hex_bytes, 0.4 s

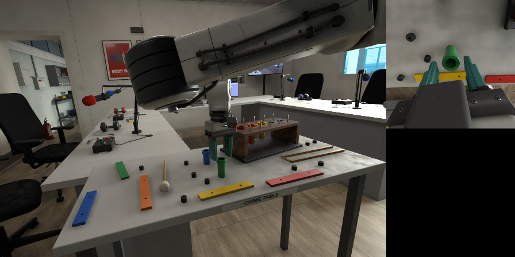R 81 255 603, 0 100 0, 90 0 43, 50. Base. Camera 340, -2 25 97, 100 6 0

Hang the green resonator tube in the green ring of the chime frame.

7FD7FC888800800800E00800800800
